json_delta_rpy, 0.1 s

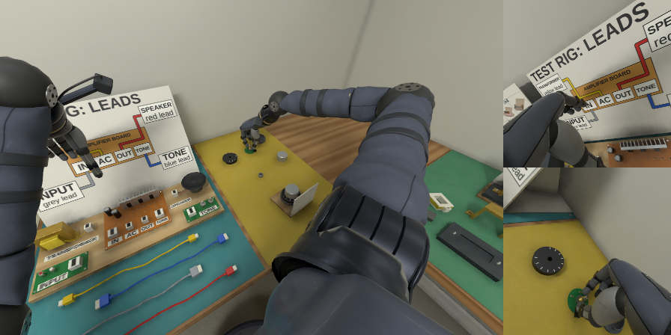R 488 -543 25, 0 0 -100, 100 8 0, 5, tips 15 32 124, 15 61 126, 6 43 74, -10 40 66, -21 39 60. L 604 -87 189, 0 0 -100, -100 0 0, 96, tips 15 12 123, 21 -106 124, 4 -106 125, -13 -107 122, -28 -104 102. Camera 102 -65 478, 45 -57 -68, -78 -62 0

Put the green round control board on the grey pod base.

{}
